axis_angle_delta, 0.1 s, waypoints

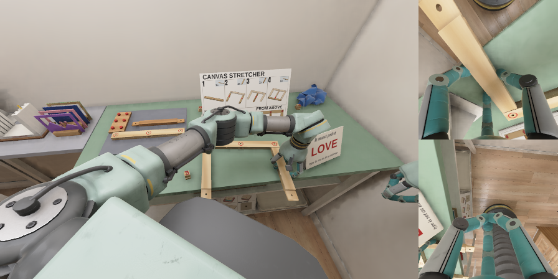R 510 -375 959, 0 0 -100, -99 -14 0, 0, tips 0 -6 146, 5 3 147, -5 3 147. L 540 -85 868, 0 0 -100, -45 89 0, 55, tips 0 25 148, 33 -23 147, -33 -23 147. Base. Head 27 48. Camera 97 32 1421, 59 30 -75, 45 -89 0

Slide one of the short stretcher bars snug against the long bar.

right position: 0.0 0.0 0.0; gripper: 4.8; thumb: 0.0 2.9 -2.2; index: -3.6 -2.1 -3.7; middle: 3.7 -2.1 -3.8
left position: 0.0 0.0 -0.2; rotation: 0.41 0.68 0.61 0.2; gripper: 4.0; thumb: 0.0 -0.5 -0.4; index: 0.2 0.3 0.0; middle: -0.2 0.3 0.0
base: 0.0 0.0 0.0
head: -0.2 -0.1
